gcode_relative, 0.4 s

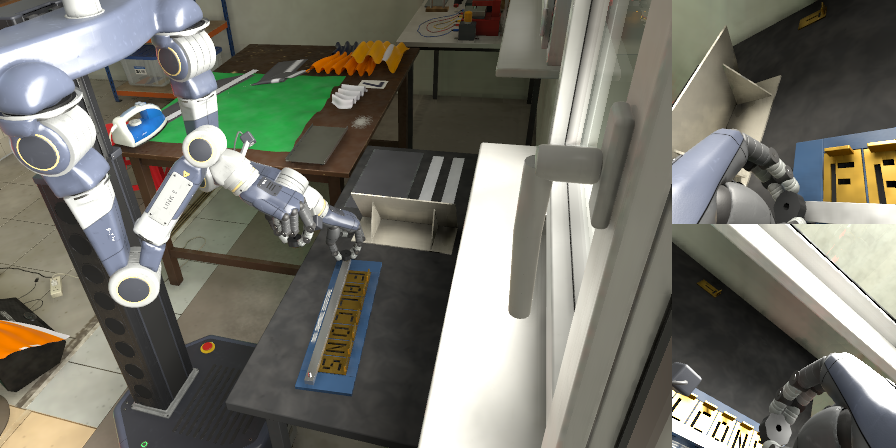R 421 -74 969, 12 1 -99, 99 3 12, 21, tips 16 27 124, 24 63 126, 7 63 125, -10 43 56, -22 42 51. L 446 145 764, 1 0 -100, -81 -58 0, 20, tips 16 -26 124, 23 -60 125, 6 -62 125, -10 -43 56, -22 -42 51. Base. Camera 794 -833 1579, -29 77 -57, 95 30 -7

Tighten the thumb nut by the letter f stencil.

T1 G91 G1 X0.0 Y0.0 Z0.0 A0.0 B0.0 C0.0 S6.0
T2 G91 G1 X0.4 Y-1.3 Z-0.2 A0.0 B0.0 C-19.4 S5.3
